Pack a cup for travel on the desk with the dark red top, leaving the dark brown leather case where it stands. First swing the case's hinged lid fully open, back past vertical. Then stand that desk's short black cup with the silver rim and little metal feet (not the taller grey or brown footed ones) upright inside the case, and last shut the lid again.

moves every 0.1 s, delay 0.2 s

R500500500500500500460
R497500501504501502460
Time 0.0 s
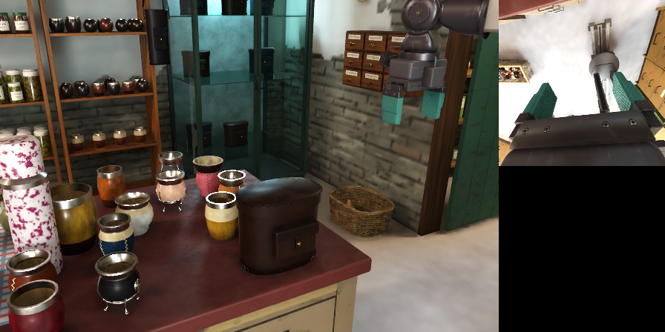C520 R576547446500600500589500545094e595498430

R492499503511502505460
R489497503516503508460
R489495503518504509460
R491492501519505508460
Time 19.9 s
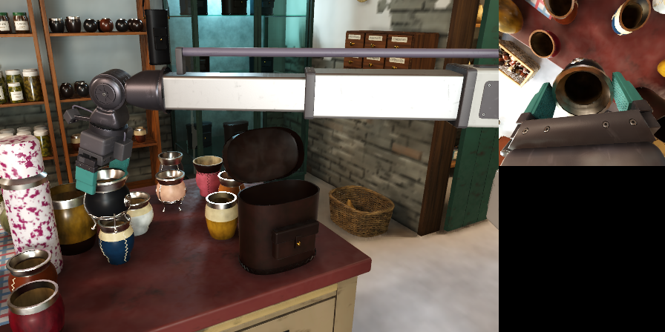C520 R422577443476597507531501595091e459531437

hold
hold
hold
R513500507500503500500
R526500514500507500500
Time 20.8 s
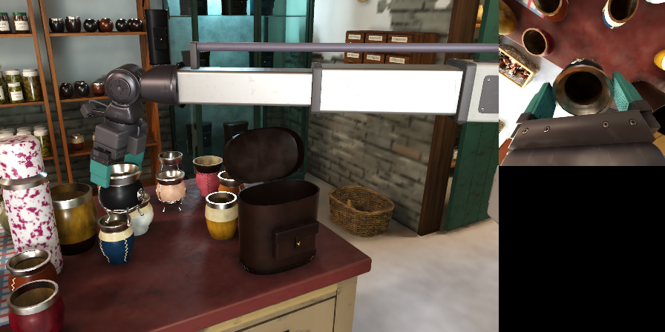C520 R431576448476597509539501592091e468529440

R550500528501512499500
R550500528501512499500
R550500528500512500500
R549500527500512500500
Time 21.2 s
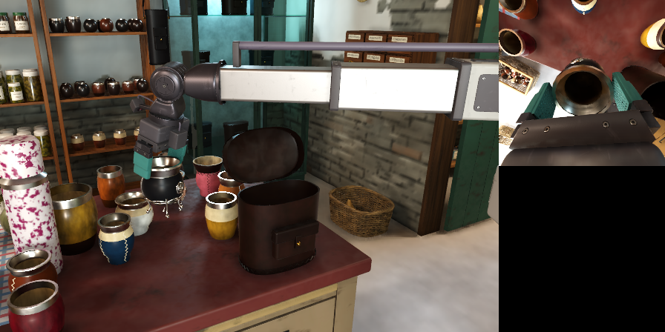C520 R451576459478597513553501585091e486529448

R549500527500512500500
R550500527500512499500
R550500527500512499500
R550500527500512499500
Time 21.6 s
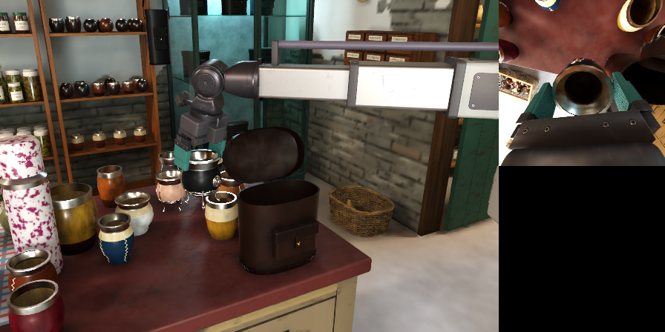C520 R471576470480597517567501575091e505529455

R549500527500512500500
R549500527500512500500
R550500528500513500500
R549500526500512499500
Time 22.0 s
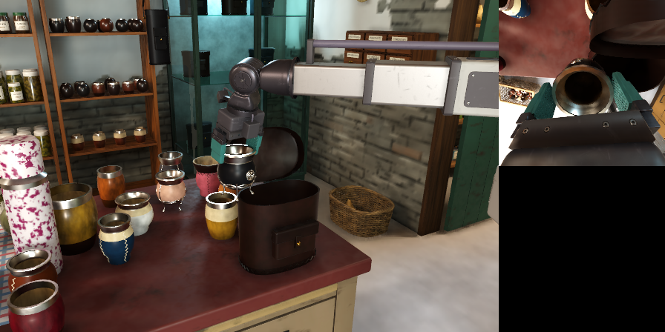C520 R491576480484597519578501562091e522529463

R543500523501511499500
R534500519501508499500
R520500511500505500500
R507500504500502500500
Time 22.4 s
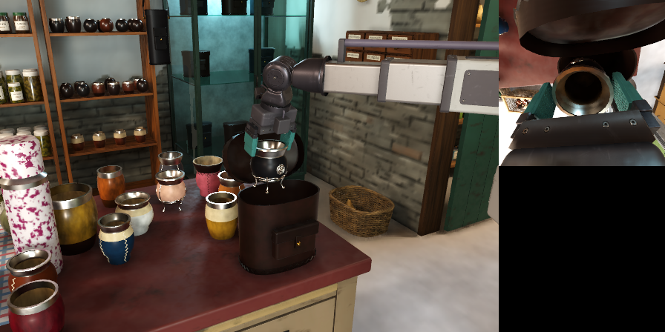C520 R510576491487597522587501549091e539529470

hold
hold
hold
hold
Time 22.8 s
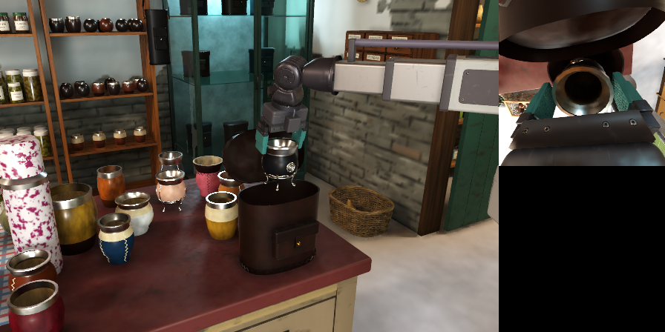C520 R515576494488597523589500545091e543529471

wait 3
R500501500
R500505500e500506500
R500511500e500511500
R500517500e500517500
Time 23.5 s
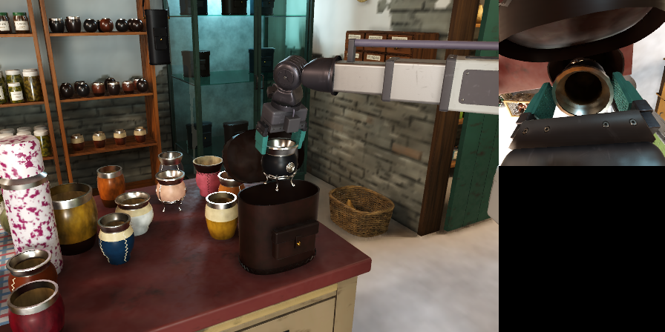C520 R515576494488597523589500545091e543529471

R500522500e500521500
R500527500e499524501
R500530499e499524501
R500530499e499524501
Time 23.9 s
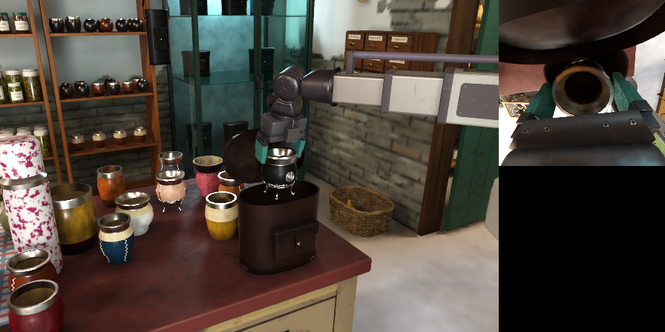C520 R515583494488597523589500545091e543535471

R500530500e500524501
R500529500e500524501
R501531500e500524501
R501530500e500524500
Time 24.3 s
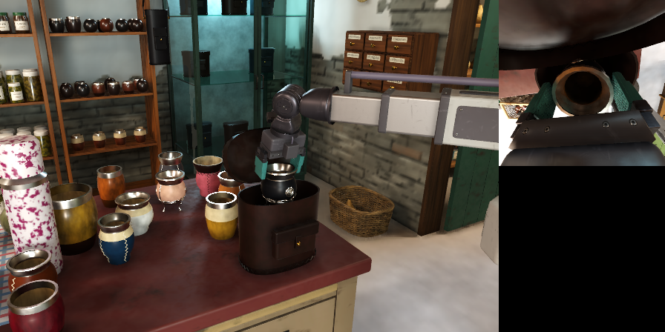C520 R515593494489597522589500545091e543545472

R500530500e500524500
R500529500e499524500
R500530500e499524500
R500529500e500524500
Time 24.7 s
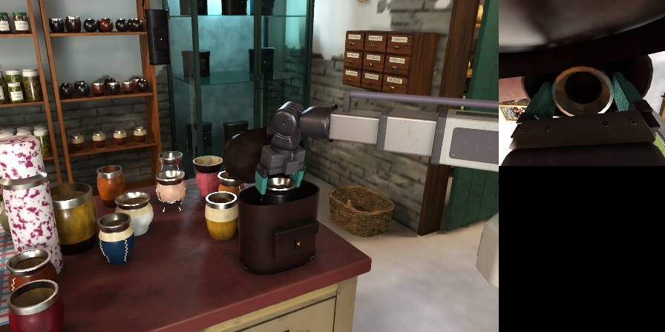C520 R515603494489597522589500545091e543555472

R500529500e500524500
R500530500e500524500
R500529500e500524500
R500529500e500524500
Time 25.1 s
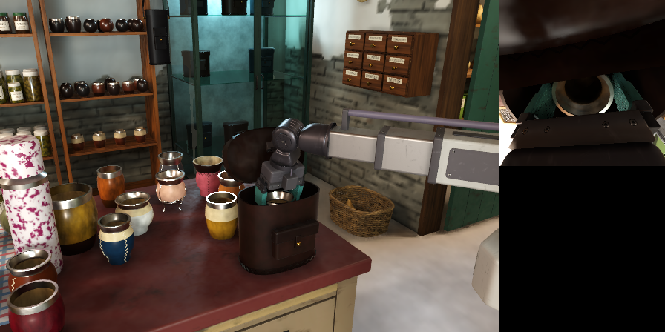C520 R515613494489597522589500545091e543565472

R500528499e500524499
R500524499e501524499
R500519500e501520499
R500511500e500512500
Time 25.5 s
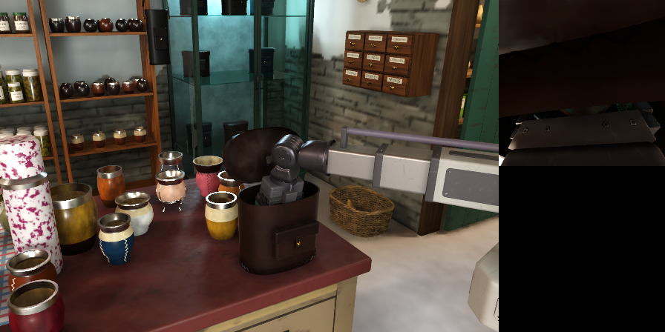C520 R515623493489597522589500545091e543575472

hold
hold
hold
R500500500500500500514
hold
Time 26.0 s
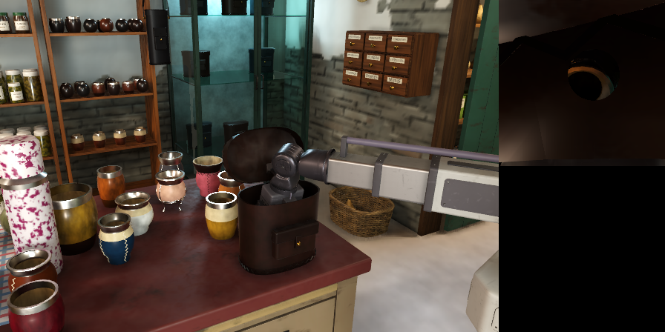C520 R515627493488597523589500545091e543580471

hold
hold
hold
hold
R500500500
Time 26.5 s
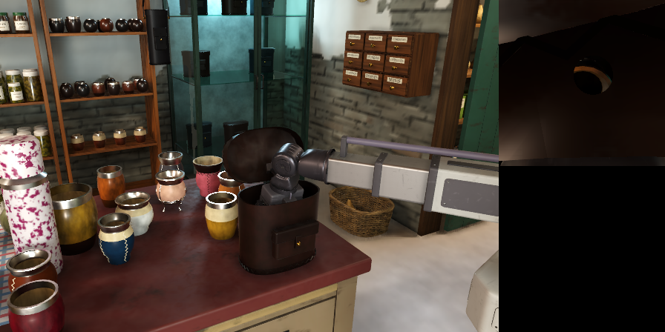C520 R515627493488597523589500545094e543580471

R500496500e500496500
R500491500e500491500
R500484500e500484500
R500479500e500480500
R500474500e501476500
R500470500e501476498
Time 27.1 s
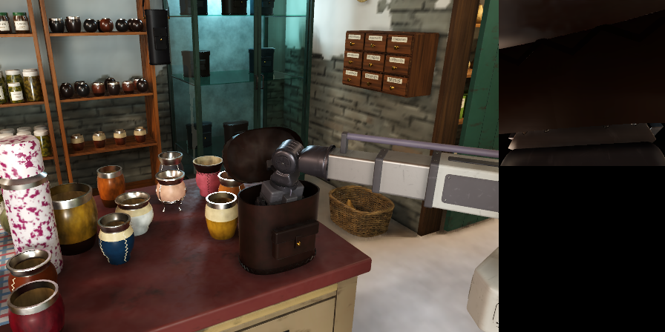C520 R515624493488597523589500545094e543577471

R500469500e501476499
R500469500e501476499
R500470500e500476500
R500469500e500476500
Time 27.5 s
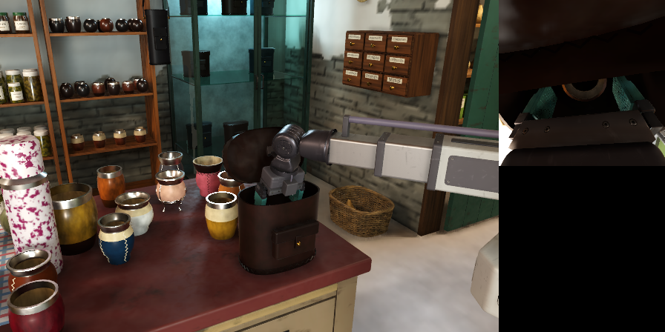C520 R515614493488596524589500545094e543567471

R500470500e500476500
R500470500e500476500
R500470501e500476501
R500469500e500476500
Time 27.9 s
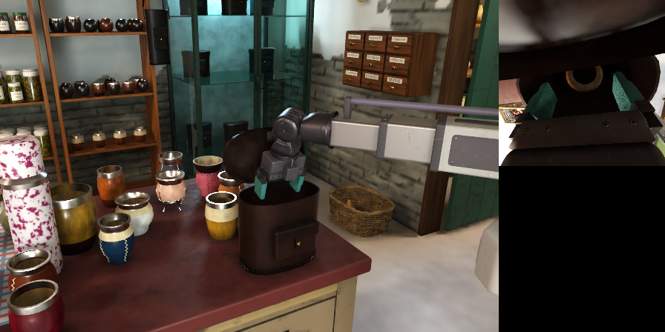C520 R515604493488596524589500545094e543557471

R500471500e500476500
R500471500e500476500
R500470500e500476500
R500470500e500476500
